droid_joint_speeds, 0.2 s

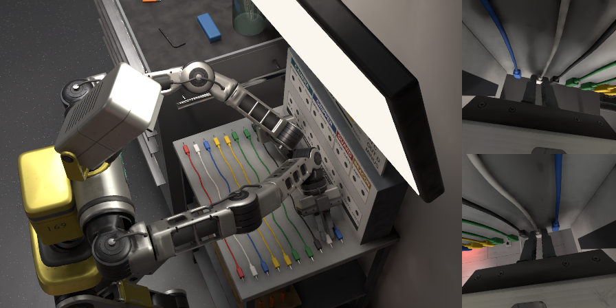R joints 89 -3 -124 40 -102 97 -50, 581 -192 21, 6 -74 -67, 100 7 0, 12. L joints 94 0 -132 52 -89 99 -38, 541 202 20, -5 74 -67, -100 -7 0, 12. Torso joints 327. Base. Camera 123 -915 1603, 15 54 -83, 96 -28 -1

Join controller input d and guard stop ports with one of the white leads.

[0.34, 0.34, 0.04, 0.91, 0.01, 0.08, 0.28, 1.00, 0.29, 0.18, 0.05, 0.62, 0.01, 0.04, 0.19, 1.00, 0.000, 0.000, 0.000, 0.00]
